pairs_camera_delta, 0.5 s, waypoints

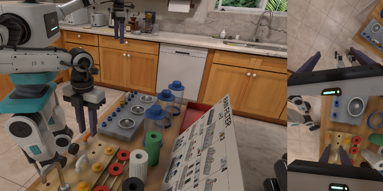R -197 125 645, -6 88 48, 94 21 -28, 35. L -158 -363 1172, -5 88 47, 35 45 -82, 128. Base. Camera 536, 5 -88 -47

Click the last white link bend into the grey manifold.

R: position x=-9 y=+59 z=-52 rotation rx=-0.3 ry=-0.7 rz=+0.1 | L: position x=+0 y=+0 z=+0 rotation rx=+0.1 ry=+0.0 rz=+0.0 | base forward=+0 left=+0 turn_left=+0.0
